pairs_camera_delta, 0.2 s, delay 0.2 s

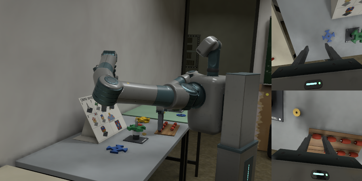R 174 262 1897, -4 99 13, 29 -11 95, 52. L -144 90 1394, -4 99 13, 38 -11 92, 75. Base. Camera 540, 4 -99 -13

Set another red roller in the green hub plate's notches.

R: position x=+0 y=+3 z=+1 rotation rx=+0.0 ry=-0.5 rz=-0.1 grip=-40 | L: position x=+0 y=+0 z=+0 | base forward=+0 left=+0 turn_left=+0.0
